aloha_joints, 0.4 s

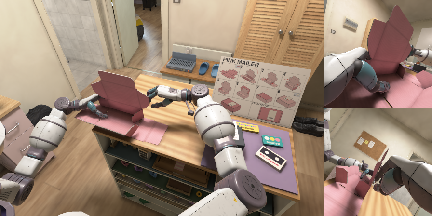R joints 86 34 -58 76 139 -65 -79, 768 -6 1009, -8 69 -72, -9 72 69, 10, tips 22 43 153, 30 73 155, 6 73 154. L joints 40 25 7 91 98 -66 -17, 731 247 916, 3 -88 -46, -87 20 -45, 78, tips 38 -14 154, 29 -113 155, 6 -112 154. Torso joints 451. Base. Camera 126 -342 1649, 67 29 -68, 38 -93 -3
[0.704, 0.430, 0.124, 1.593, 1.706, -1.160, -0.292, 0.65, 0.038, -0.014, 0.154, 0.029, -0.113, 0.155, 0.006, -0.112, 0.154, 1.495, 0.594, -1.020, 1.324, 2.435, -1.140, -1.384, 0.08, 0.022, 0.043, 0.153, 0.030, 0.073, 0.155, 0.006, 0.073, 0.154, 0.451, 0.000, 0.000, 0.000]

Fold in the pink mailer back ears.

[0.697, 0.407, 0.130, 1.570, 1.721, -1.159, -0.330, 0.73, 0.022, -0.005, 0.154, 0.029, -0.112, 0.155, 0.006, -0.111, 0.154, 1.440, 0.701, -1.051, 1.602, 2.348, -0.814, -1.235, 0.08, 0.022, 0.043, 0.153, 0.030, 0.073, 0.155, 0.006, 0.073, 0.154, 0.449, 0.000, 0.000, 0.000]
